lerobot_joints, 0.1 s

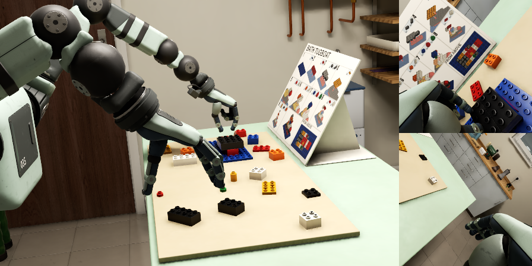R joints 158 69 53 103 77 -15 -68, 464 -371 213, 0 0 -100, 98 21 0, 81, tips 13 -10 103, 18 89 104, 3 89 105, -11 90 102. L joints 146 19 -13 98 -2 -9 -16, 571 373 88, 0 0 -100, -99 -13 0, 10, tips 12 -23 104, 13 -55 105, 5 -36 62, -8 -34 55. Torso joints 604. Base. Camera 496 -1109 490, 0 96 -27, 100 -2 -8
{"right_j1.pos": 157.7, "right_j2.pos": 69.0, "right_j3.pos": 53.1, "right_j4.pos": 102.9, "right_j5.pos": 76.6, "right_j6.pos": -15.0, "right_j7.pos": -67.8, "right_grip.pos": 100, "right_thumb_x.pos": 12.6, "right_thumb_y.pos": -10.3, "right_thumb_z.pos": 103.3, "right_index_x.pos": 17.7, "right_index_y.pos": 89.0, "right_index_z.pos": 104.3, "right_middle_x.pos": 3.3, "right_middle_y.pos": 89.5, "right_middle_z.pos": 105.3, "right_ring_x.pos": -10.5, "right_ring_y.pos": 89.9, "right_ring_z.pos": 102.2, "left_j1.pos": 146.2, "left_j2.pos": 18.9, "left_j3.pos": -12.9, "left_j4.pos": 97.5, "left_j5.pos": -1.7, "left_j6.pos": -8.9, "left_j7.pos": -15.6, "left_grip.pos": 13, "left_thumb_x.pos": 12.3, "left_thumb_y.pos": -23.2, "left_thumb_z.pos": 104.3, "left_index_x.pos": 12.6, "left_index_y.pos": -55.5, "left_index_z.pos": 105.1, "left_middle_x.pos": 5.3, "left_middle_y.pos": -36.4, "left_middle_z.pos": 62.3, "left_ring_x.pos": -8.4, "left_ring_y.pos": -33.8, "left_ring_z.pos": 55.0, "t1.pos": 603.5, "forward.pos": 0.0, "left.pos": 0.0, "turn_left.pos": 0.0}

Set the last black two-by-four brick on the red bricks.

{"right_j1.pos": 157.7, "right_j2.pos": 69.1, "right_j3.pos": 53.1, "right_j4.pos": 102.9, "right_j5.pos": 76.6, "right_j6.pos": -15.0, "right_j7.pos": -67.8, "right_grip.pos": 100, "right_thumb_x.pos": 12.5, "right_thumb_y.pos": -10.2, "right_thumb_z.pos": 103.3, "right_index_x.pos": 17.8, "right_index_y.pos": 89.0, "right_index_z.pos": 104.3, "right_middle_x.pos": 3.3, "right_middle_y.pos": 89.5, "right_middle_z.pos": 105.3, "right_ring_x.pos": -10.6, "right_ring_y.pos": 89.9, "right_ring_z.pos": 102.2, "left_j1.pos": 148.4, "left_j2.pos": 18.1, "left_j3.pos": -12.9, "left_j4.pos": 97.9, "left_j5.pos": -1.4, "left_j6.pos": -10.8, "left_j7.pos": -15.5, "left_grip.pos": 32, "left_thumb_x.pos": 12.3, "left_thumb_y.pos": -11.2, "left_thumb_z.pos": 104.3, "left_index_x.pos": 12.6, "left_index_y.pos": -67.5, "left_index_z.pos": 105.1, "left_middle_x.pos": 5.2, "left_middle_y.pos": -36.5, "left_middle_z.pos": 61.9, "left_ring_x.pos": -8.3, "left_ring_y.pos": -33.8, "left_ring_z.pos": 55.7, "t1.pos": 603.5, "forward.pos": 0.0, "left.pos": 0.1, "turn_left.pos": 0.0}
